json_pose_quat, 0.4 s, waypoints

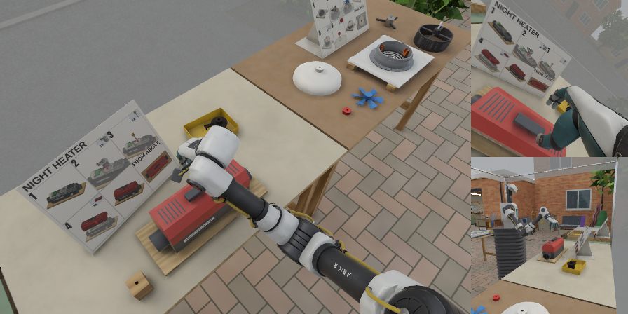R 532 -412 255, 0 -1 -100, 91 -41 1, 60, tips 14 9 124, 23 84 125, 6 84 125, -10 41 66, -21 39 59. Base. Camera 239 -42 931, 25 -54 -80, -92 -40 -1
{"arm": {"position": [0.532, -0.412, 0.255], "rotation": [0.006, 0.839, 0.544, -0.002], "gripper": 0.060, "thumb": [0.014, 0.009, 0.124], "index": [0.023, 0.084, 0.125], "middle": [0.006, 0.084, 0.125], "ring": [-0.010, 0.041, 0.066], "little": [-0.021, 0.039, 0.059]}, "base": [0.000, 0.000, 0.000]}

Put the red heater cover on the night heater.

{"done": true}
